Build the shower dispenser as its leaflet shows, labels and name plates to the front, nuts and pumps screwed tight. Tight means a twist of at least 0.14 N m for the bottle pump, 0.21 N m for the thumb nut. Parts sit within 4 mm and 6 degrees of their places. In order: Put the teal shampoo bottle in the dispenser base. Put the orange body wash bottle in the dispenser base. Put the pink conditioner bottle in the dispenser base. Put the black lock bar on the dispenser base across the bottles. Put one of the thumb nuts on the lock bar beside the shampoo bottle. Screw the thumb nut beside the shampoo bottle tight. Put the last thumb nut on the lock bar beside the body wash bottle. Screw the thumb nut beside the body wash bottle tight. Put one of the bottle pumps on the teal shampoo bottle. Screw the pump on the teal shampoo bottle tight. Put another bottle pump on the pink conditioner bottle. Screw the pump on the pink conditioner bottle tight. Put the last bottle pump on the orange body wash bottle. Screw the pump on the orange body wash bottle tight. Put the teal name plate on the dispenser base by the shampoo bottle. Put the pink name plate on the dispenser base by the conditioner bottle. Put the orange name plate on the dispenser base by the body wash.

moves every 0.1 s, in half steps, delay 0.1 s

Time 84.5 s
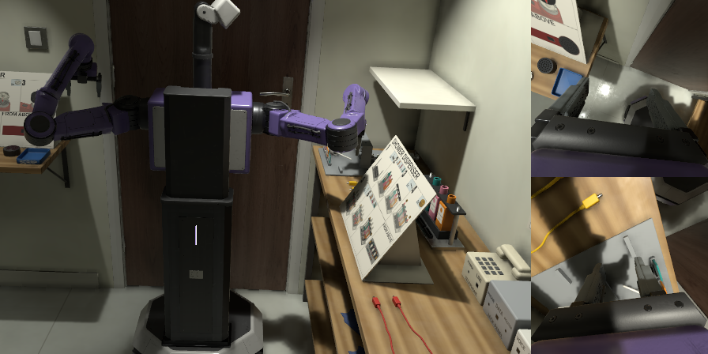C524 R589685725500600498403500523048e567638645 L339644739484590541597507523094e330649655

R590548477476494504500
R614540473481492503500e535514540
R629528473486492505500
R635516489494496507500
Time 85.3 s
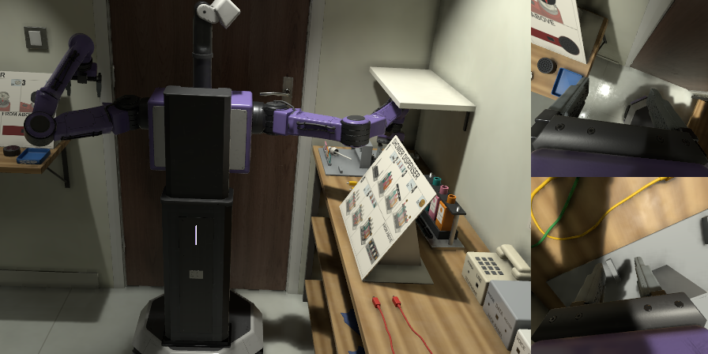C524 R625693724490599486402493521048e579640662 L339644739484590541597507523094e330649655

R602498604503504505500
R593494604503500503500
R586494602506496500500
R573500587510498492500
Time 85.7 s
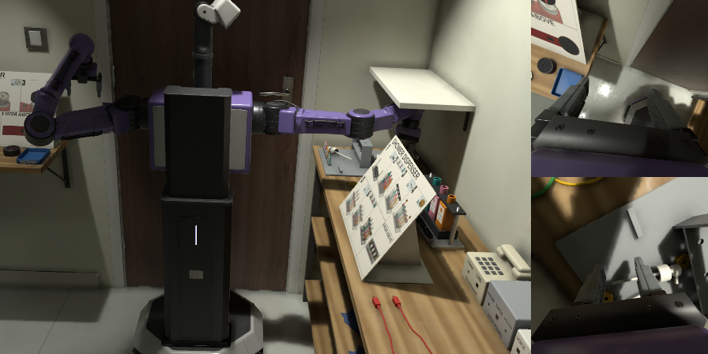C524 R642693740485598488403488523048e587642687 L340644739484590541597507523094e330649655

R561506569515500481500
R548510545519502476500
R535510525517502475500
R520508511513502481500
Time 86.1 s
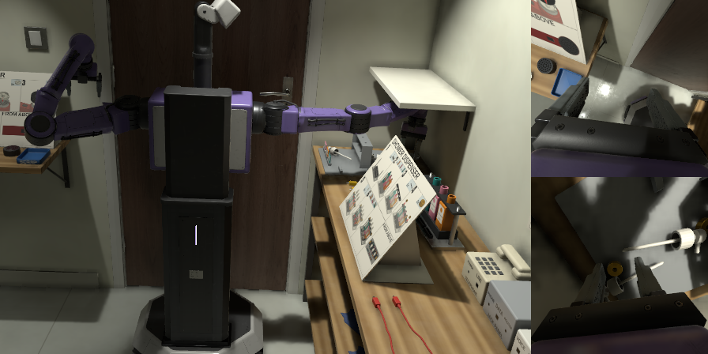C524 R652694751493600496403494522048e588643704 L339644739484590541597507523094e330649655

hold
hold
hold
hold
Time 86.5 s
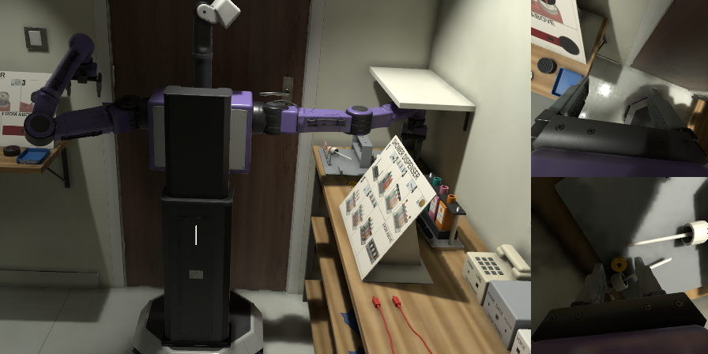C524 R653695752499600500403499523048e588643700 L339644739484590541597507523094e330649655

R500502500
R502512500
R502524500500500498500
R502528500
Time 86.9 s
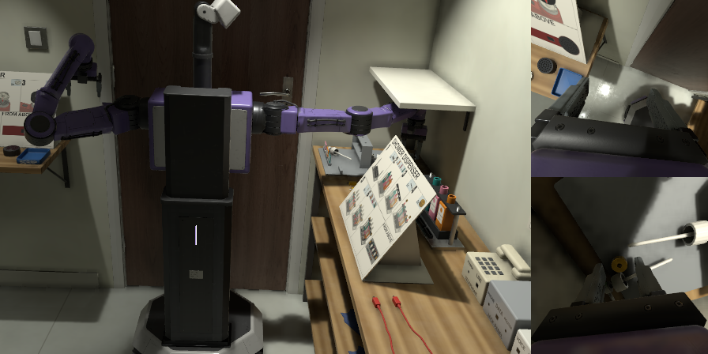C524 R653696752500600500403500523048e588643700 L339644739484590541597507523094e330649655

R500526498
R500520500
R500518500
hold
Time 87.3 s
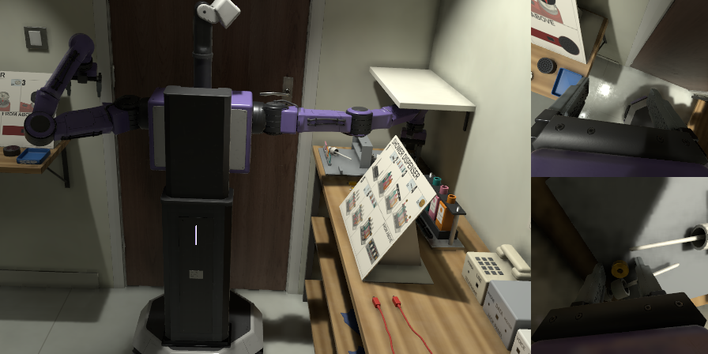C524 R654700752500600500403500523048e588643699 L339644739484590541597507523094e330649655

hold
R500502500
hold
R500500500500500500460
R500500500500500500460
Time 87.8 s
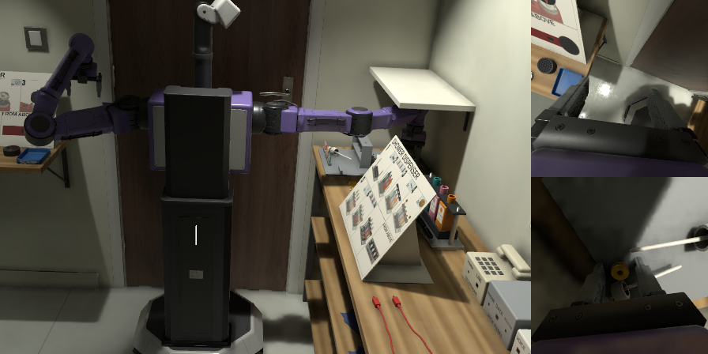C524 R654701752500600500403500523048e588643699 L339644739484590541597507523094e330649655

R500500500500500500460
hold
R498494500
R494486499
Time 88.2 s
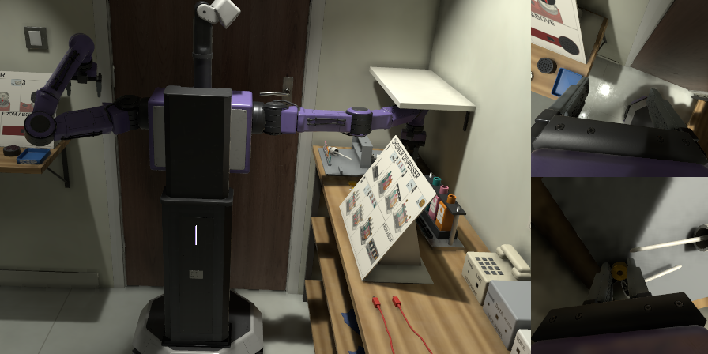C524 R654701752500600500403500523026e588644699 L339644739484590541597507523094e330649655

R488474497
R482464498
R483464496
R488476497
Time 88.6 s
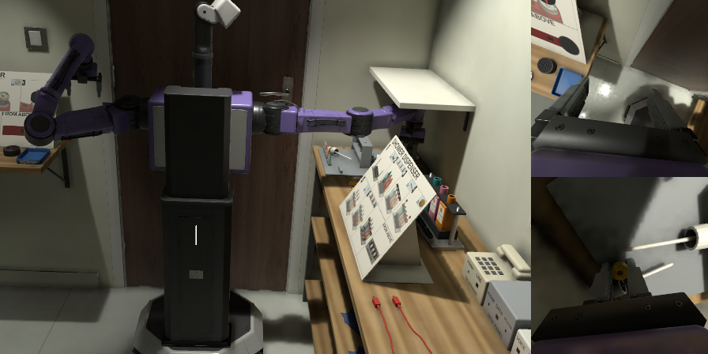C524 R652697752501600500403501523026e588643697 L340644739484590541597507523094e330649655

R494488499
hold
hold
hold
hold
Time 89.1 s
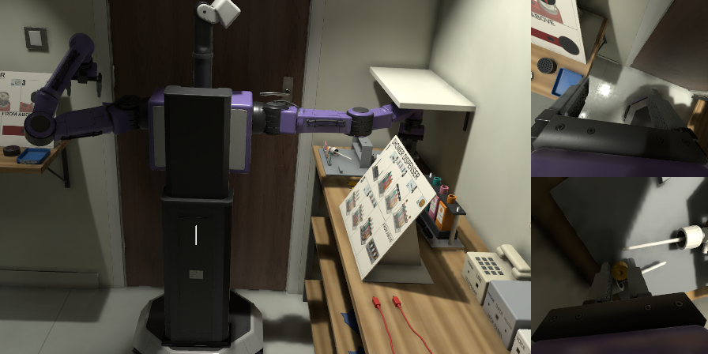C524 R651695751500600500403500523026e588643695 L340644739484590541597507523094e330649655

hold
R486490499496506507500
R471482491493510513500
R444480467490508514500
R425484438491502512500
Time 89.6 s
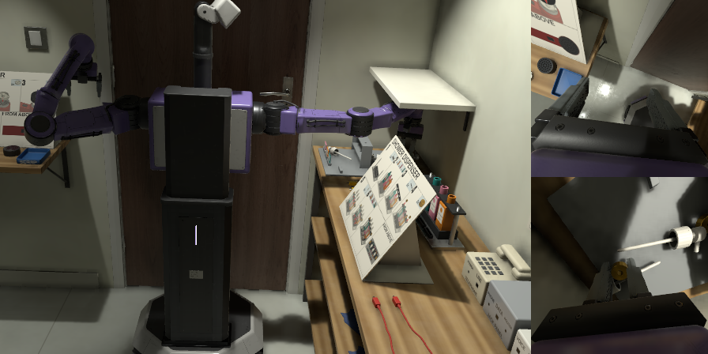C524 R648694751496600498404497526026e588643695 L340644739484590541597507523094e330649655

R408490415492492508500
R399494400493486502500
R397498393495482497500
R395502395496482491500
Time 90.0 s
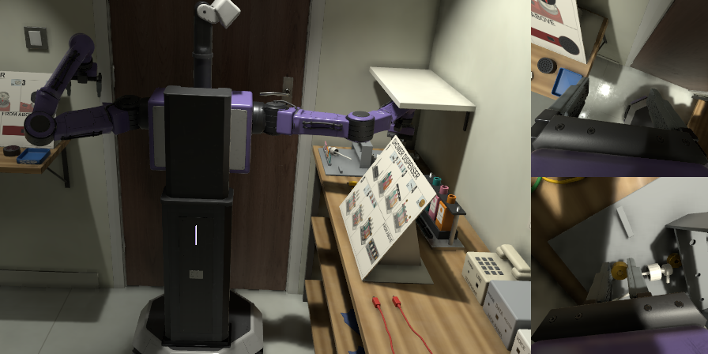C524 R634692737495600494403496522026e586641678 L340644739484590541597507523094e330649655

R389504410501482488500
R381502433505484487500
R372490470e439500414
R366474499
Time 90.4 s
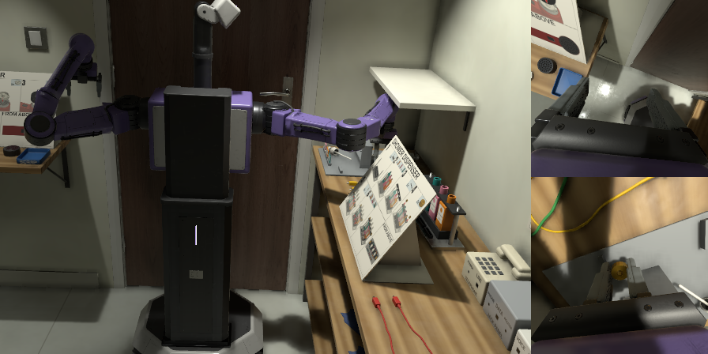C524 R616692724503600495401504513026e575641655 L340644739484590541597507523094e330649655

R370462515500506502500
R380456517500514506500
R400462512504520507500
R422474505509518506500
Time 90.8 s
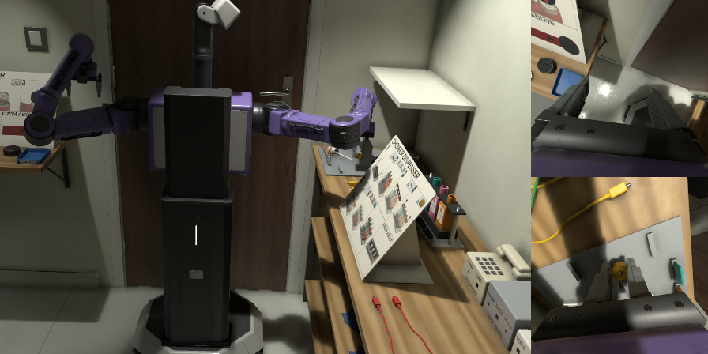C524 R596686725503600495401504516026e569637648 L339644739484590541597507523094e330649656

R450486502509512504500
hold
hold
hold
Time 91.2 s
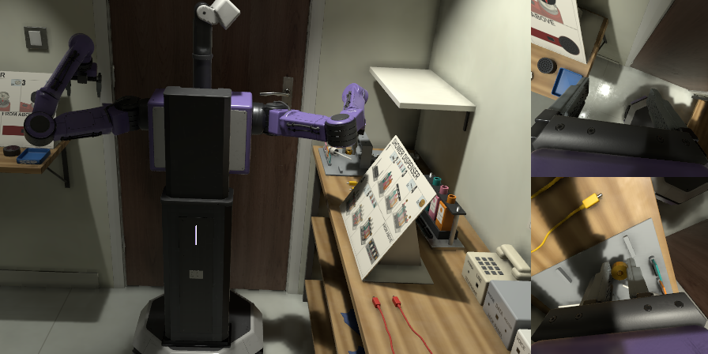C524 R588684726501600500403501523026e566634645 L339644739484590541597507523094e330649656

hold
R500498500
R500494500e502498500 L500494500e500492500
R500484500e502488500 L500484500e500482500
R500470500e502474500 L500472500e500470498
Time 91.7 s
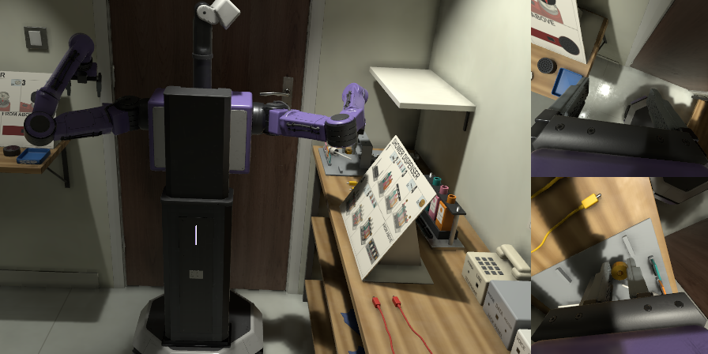C524 R588683726501600500403501523026e566634645 L339644739484590541597507523094e330649656

R500458500e502458500 L500458500e500458500
R500444500e501446502 L500446500e500446500
R500434500e501438502 L500434500e498436501
R500430500e500434502 L500430500e497432503
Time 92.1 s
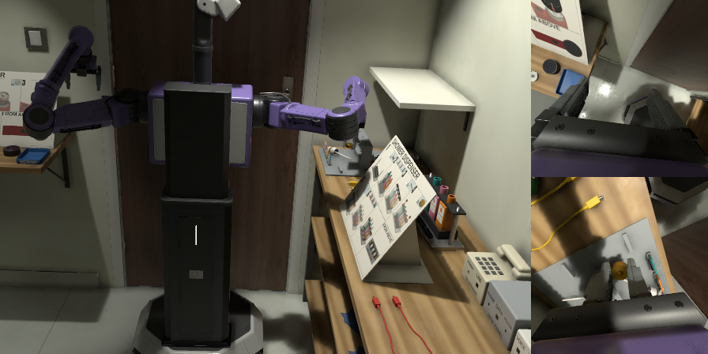C524 R588676726501600500403501523026e566628645 L339636739484590541597507523094e330643656

R500434500e500438502 L500434500e497436503
R500442500e500444502 L500444500e500444502
R500448500e502450500 L500448500e500450500
R500448500e502448500 L500448500e500448500
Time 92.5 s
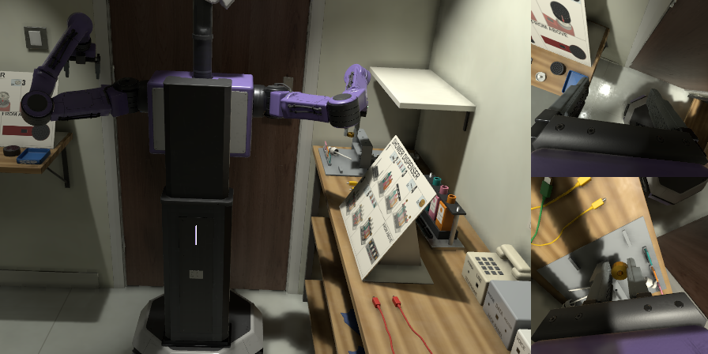C524 R588665726501600500403501523026e566618645 L339626739484590541597507523094e329633656

R500446500e502444500 L500446500e500446500
R500440500e500440500 L500440500e500440500
R500440500e500440500 L500440500e500440500
R500440500e500440500 L500440500e500440500
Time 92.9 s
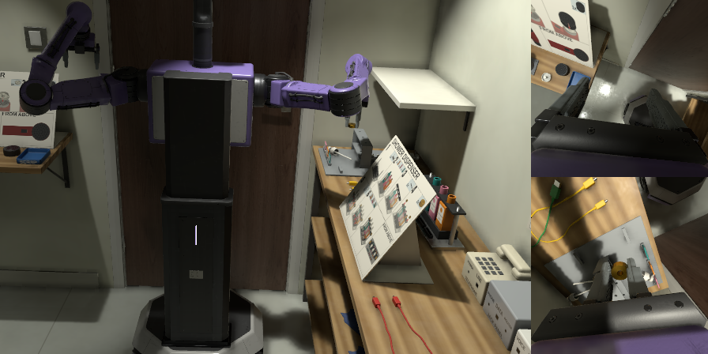C524 R588656726501600500403501523026e566609645 L339617739484590541597507523094e329624656

R500440500e500440500 L500440500e500442500
R500440500e500440500 L500440500e500440500
R500440500e500440500 L500440500e500440500
R500440500e500440500 L500442500e500440500
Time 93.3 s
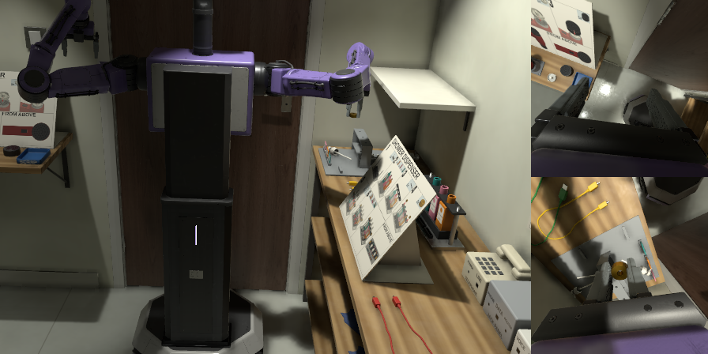C524 R588646726501600500403501523026e566599645 L340607739484590541597507523094e329614656

R500442500e500442500 L500442500e500442500
R500446500e500444500 L500446500e500446498
R500454500e500450500 L500454500e503452497
R500464500e502458500 L500464500e503462495
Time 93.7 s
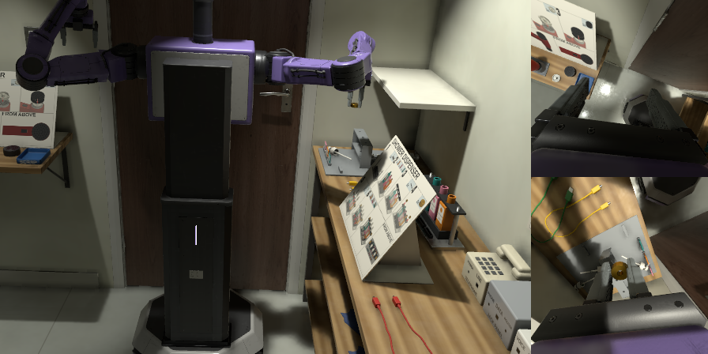C524 R588637726501600500403501523026e566590645 L340598739484590541597507523094e329604656

R500478500
hold
hold
hold
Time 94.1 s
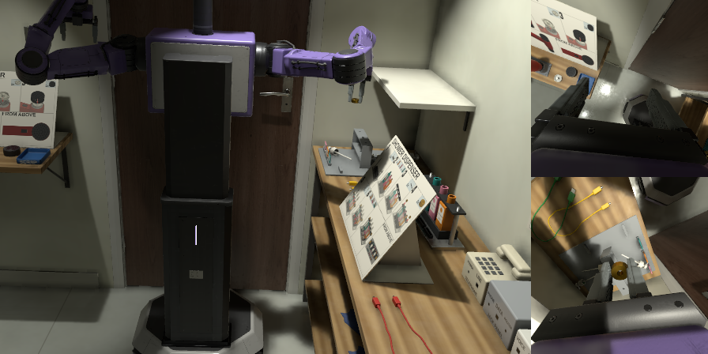C524 R588634726501600500403501523026e566584645 L340594739484590541597507523094e330599655

R510480494500498500500
R522460485502496500500
R539434475501492502500
R554416464500490502500e494484499
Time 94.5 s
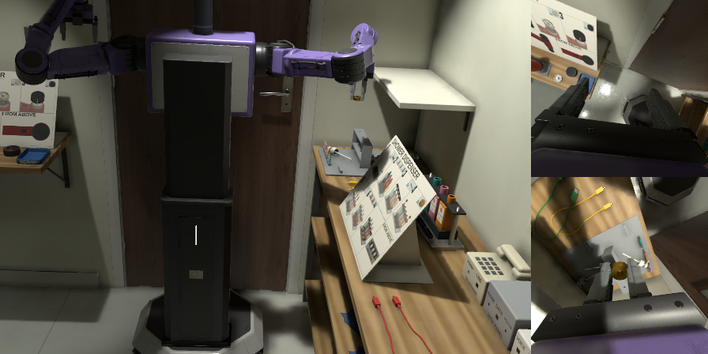C524 R590630725500600500402500522026e566584645 L340594739484590541597507523094e330599655

R568404453497488505500e501486504
R578406443496488507500
R591420434496484509500 L500498500
R601438427496480509500
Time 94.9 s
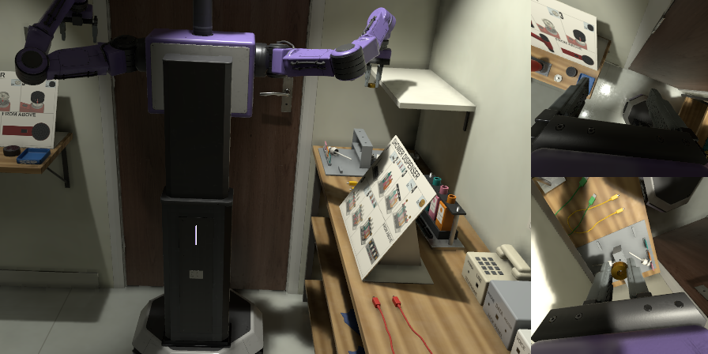C524 R601615717497600499401497515026e565581645 L340594739484590541597507523094e330600656

R609462420498476508500
R613482413501474504500
R612496409501474502500
R609502402501476502500
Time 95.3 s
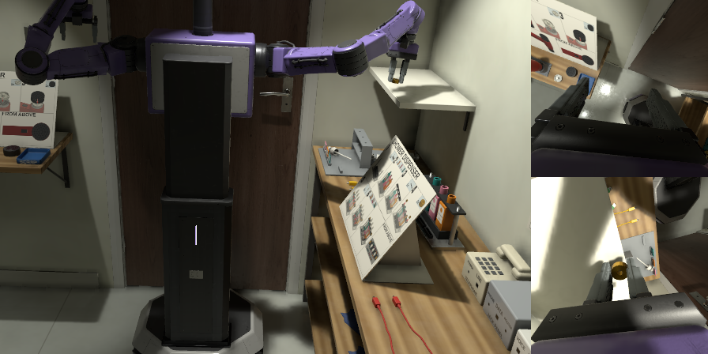C524 R619609704492600499400492502026e567579647 L339594739485590541597506523094e330600656

R603502396501478502500
R596498390501482502500e517496521
R587496384500486502500e516476525
R580498380500490502500e515470529
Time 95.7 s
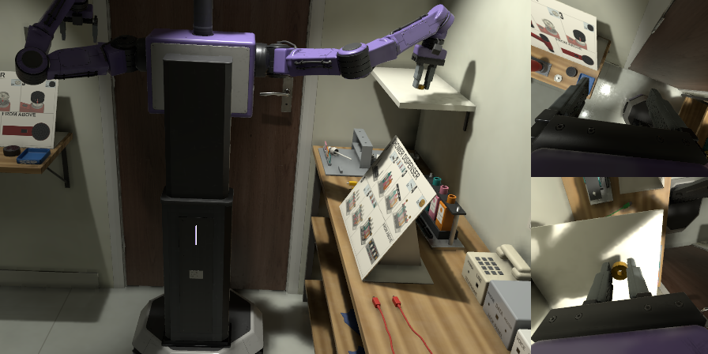C524 R636609688490600500401490490026e570581650 L340594739484590541597507523094e330599656

R573508376498494501500e519480532
R567522375496500501500e528498538
R557550382496506499500e526524527
R543580395494510499500e521548514
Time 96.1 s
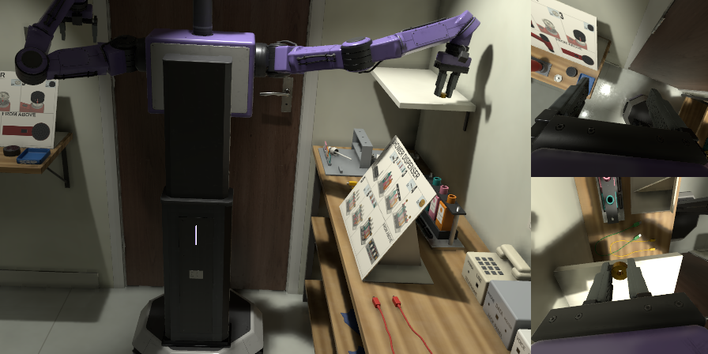C524 R648610668488599499402488487026e573577656 L339594739485590541597506523094e330599656

R530606415495512497500
R517624432495512497500
R506634452496510499500
R495640470498508500500
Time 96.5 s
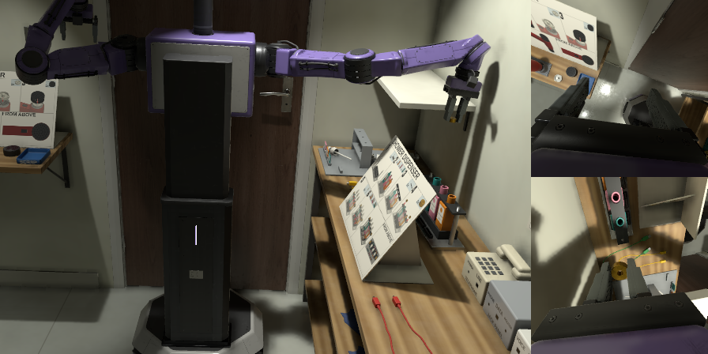C524 R652627654489599498401489494026e576586657 L340594739484590541597507523094e330599656

R486642490e477578469
R479640503501498496500e468586463
R470632513504492493500
R465616518505488489500
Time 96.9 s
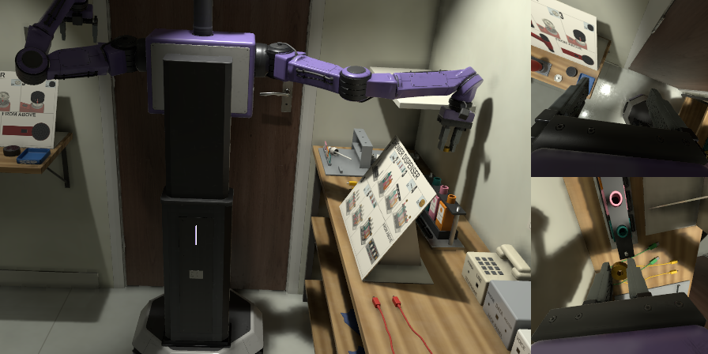C524 R650650652490599498401490496026e573598652 L340594739484590541597507523094e330600656

R469586517505488489500
R476554513505492489500
R488528522504490491500e480478474
R493522521504490493500e495398480 Le500500502
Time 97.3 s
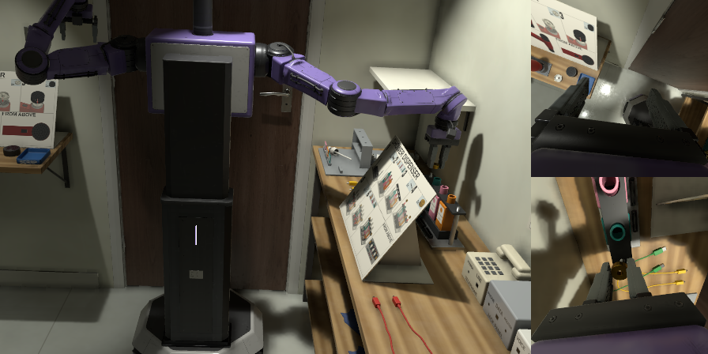C524 R646664654495600499401495490026e565609645 L340594739484590541597507523094e330599656

R491520502501496494500e502358490
R491514487e502386499
Re500438502
hold
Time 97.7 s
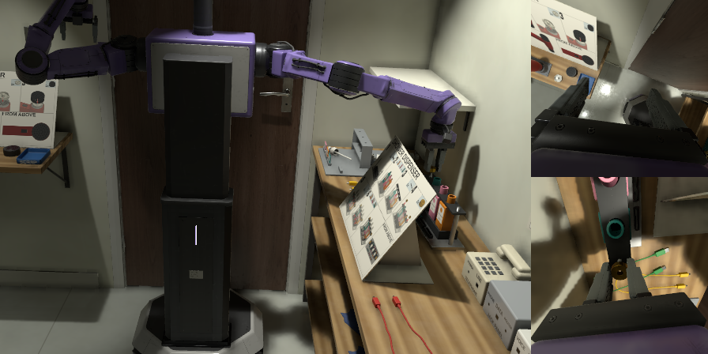C524 R644667655499600500401499487026e565592643 L340594739484590541597507523094e330600656

R499498496500502500500
hold
R500500500
hold
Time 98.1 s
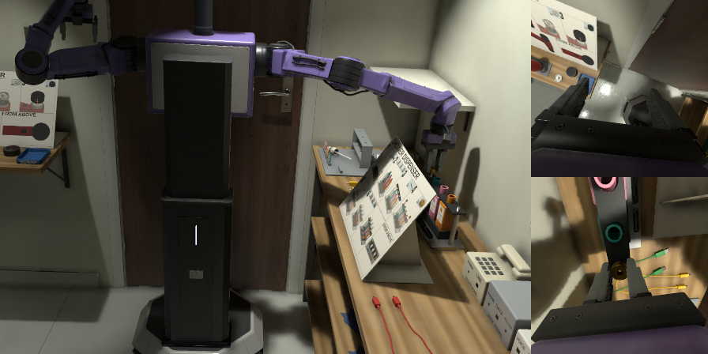C524 R644667654499600501401499488026e565589643 L340594739484590541597507523094e330600656

R500500500
R500500498502500499500
R500504498
R500508498
R500512498
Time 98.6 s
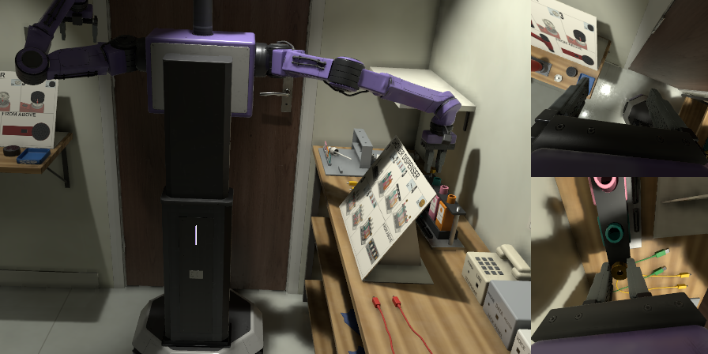C524 R644668654500600501401500488026e564590643 L340594739484590541597507523094e330600656

R500516500
R500516500
R500516500e507498506
hold
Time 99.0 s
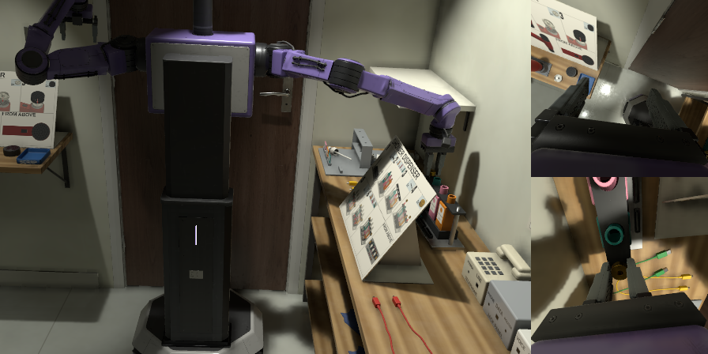C524 R644670654500600502401500488026e565591643 L340594739484590541597507523094e330600656

hold
hold
hold
R498502500498544500500e510454517
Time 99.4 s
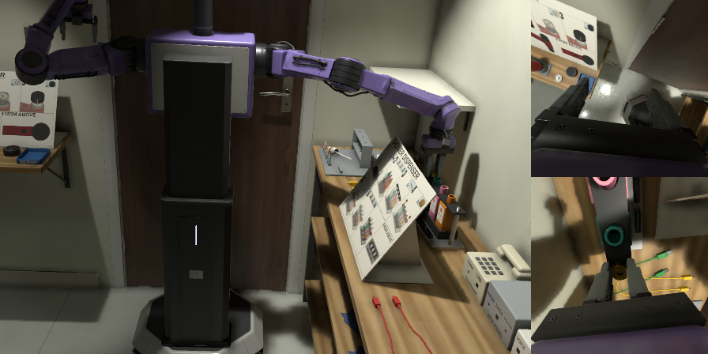C524 R645671654500600502401500488026e565590644 L339594739484590541597507523094e330600656

R496502499496590501500
R494502500496626501500
R494502500498640501500
R493502502498644501500
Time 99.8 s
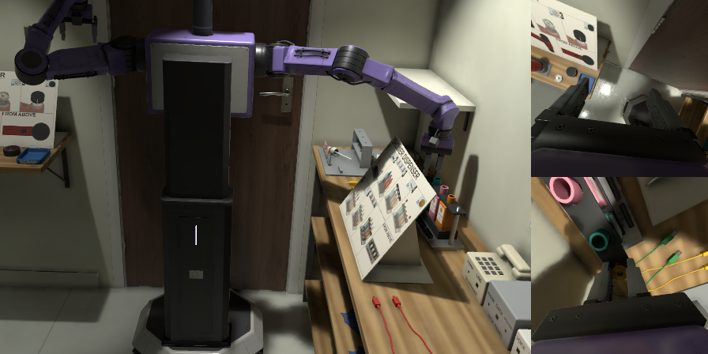C524 R644671654501600500406501535025e567583647 L339594739484590541597507523094e330600656

R495502503500644502500
R495502503500644502500
R497502503500644502500
R497502503500644500500
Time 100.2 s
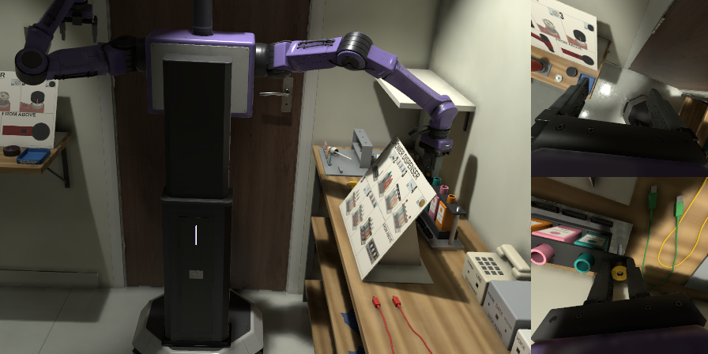C524 R643671655501600500462500592025e570575653 L339594739484590541597507523094e330600656

R499502504500644500500e519474540
R499502504500644500500
R499502504500644500500
R501502502500644500500
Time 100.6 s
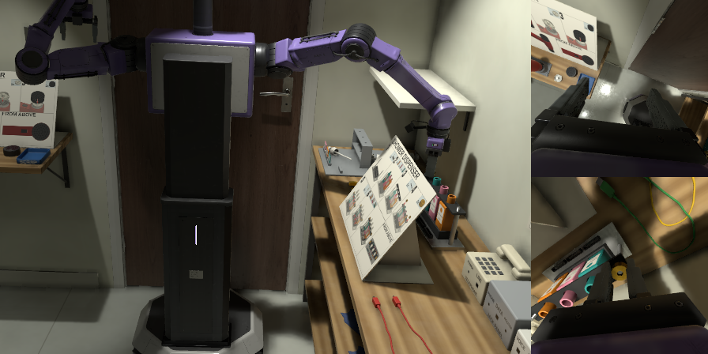C524 R643671656501600499541500591025e573570660 L340594739484590541597507523094e330600656

R501502502500644500500
R502502500500644500500
R502502500500644500500
R502502499500644500500e517500539
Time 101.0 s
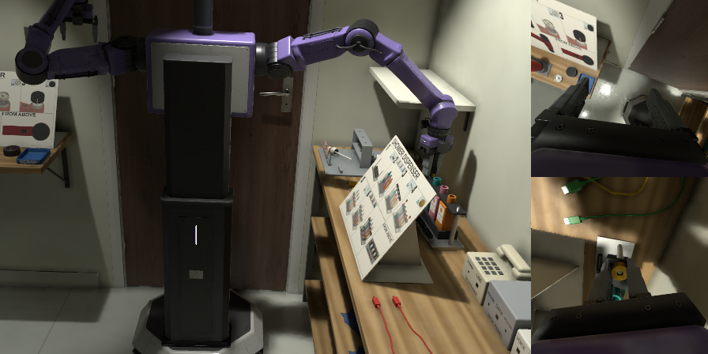C524 R644671656500600499595500532025e577567668 L340594739484590541597507523094e330600656

R502502499500644500500
R503502497500644500500
R501502496500644500500
R501502496498644500500
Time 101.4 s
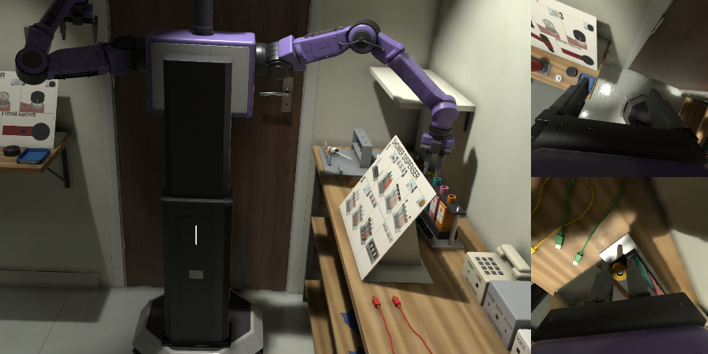C524 R645671656500600500588500453025e579567675 L340594739484590541597507523094e330600656

R500502494498636500500
R499502496498598500500
R499502498498554500500
hold
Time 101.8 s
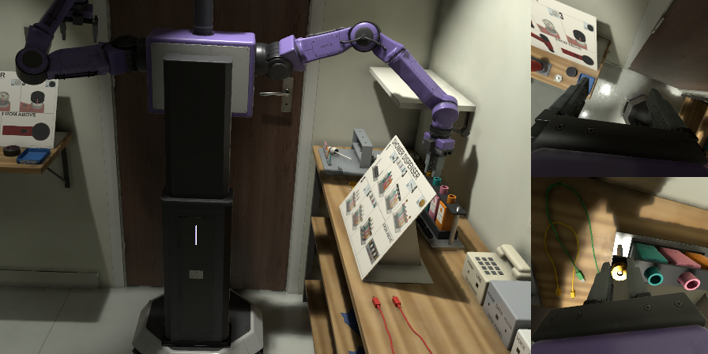C524 R646671656500600500538500407025e581568680 L340594739484590541597507523094e330600656

hold
hold
hold
R498502500500498500515
R498500500500496500511
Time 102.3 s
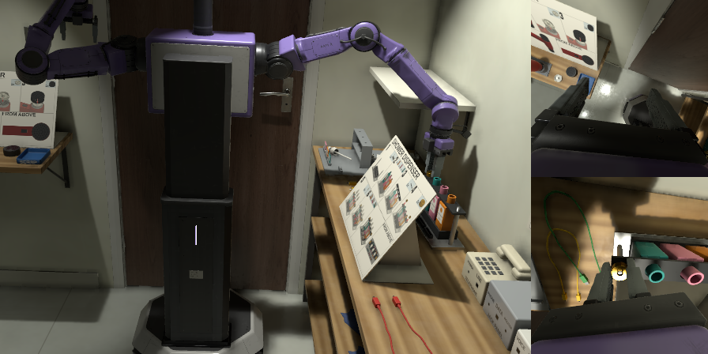C524 R646671656500600500532500405025e582568681 L340594739484590541597507523094e330600656

R494500499500488500500
R493496496498472500500
R492498498498438500500
R494498499500404500500
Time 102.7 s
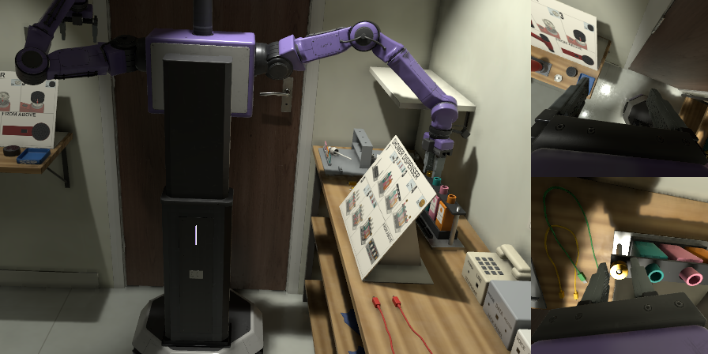C524 R645671655500600500538500407036e581567681 L340594739484590541597507523094e330600656

R498500501500380502500
R500500500500368502500
R500500500500366502500
R500500500500364500500
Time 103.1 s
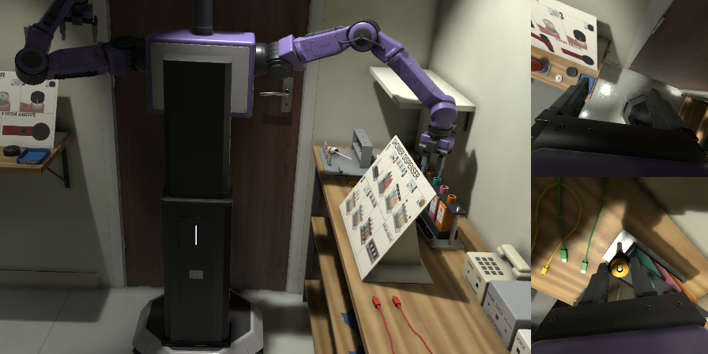C524 R644671655500600499583500445036e580567676 L339594739484590541597507523094e330600656

R500500500502366500500e483506452
R500500500502364500500
R500500500500366500500
R500500498500366500500
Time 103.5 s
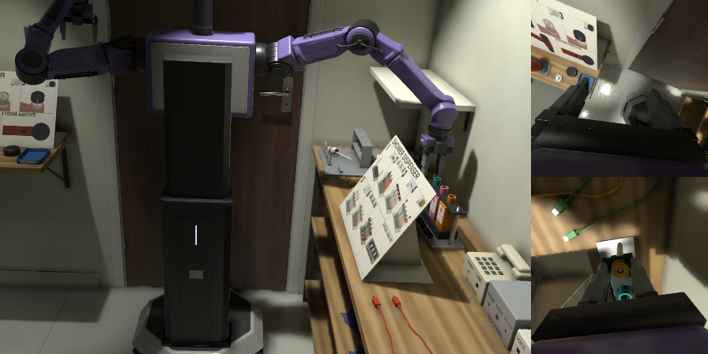C524 R644671655500600500598500519036e577567669 L340594739484590541597507523094e330600656

R500500500500366500500
R500500500500364502500
R500500500500364500500e482520456
R500498500500364500500
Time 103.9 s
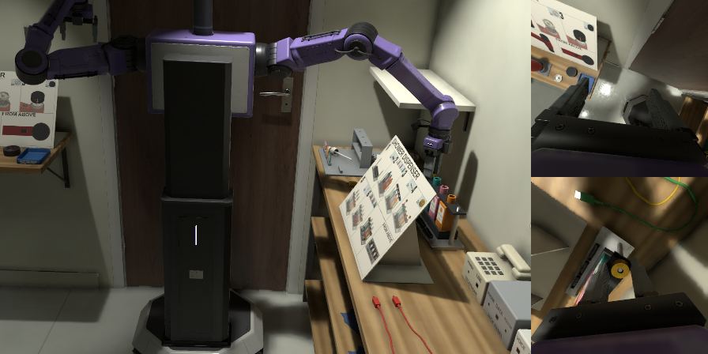C524 R644671655500600500558500582036e575569663 L340594739484590541597507523094e330600656

R500500500500366500500
R500500500500366500500
R500500500500366500500e483530463
R500500500498366500500
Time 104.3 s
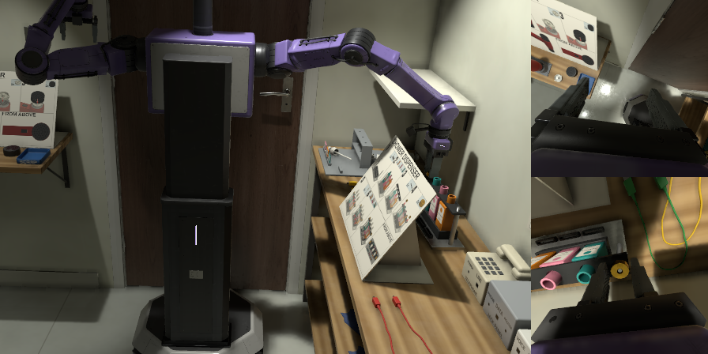C524 R644671655500600500485500599036e572573656 L339594739484590541597507523094e330600656

R500500500498366500500
R500500500498364500500e484534467
R500500500500364502500
R500500500500364502500
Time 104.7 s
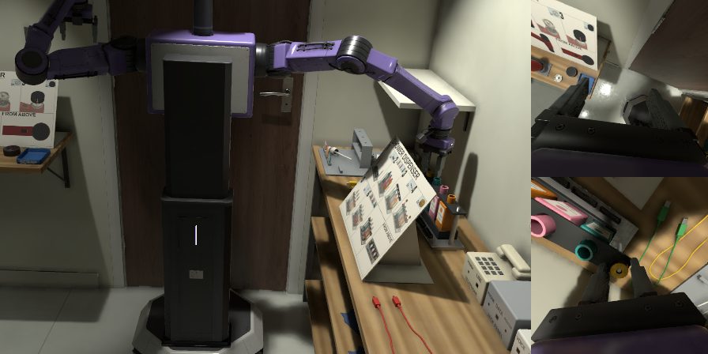C524 R644671655500600500427500568036e569578651 L340594739484590541597507523094e330600656

R500500500500366500500
R500500500500372500500e485534478
R500500500500408500500
hold
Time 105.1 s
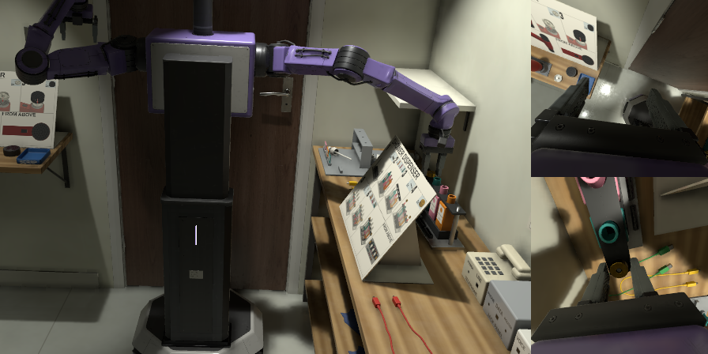C524 R644671655500600500401500489036e567583646 L340594739484590541597507523094e330600656

R500500500500480500500
hold
hold
R500500500500500500464
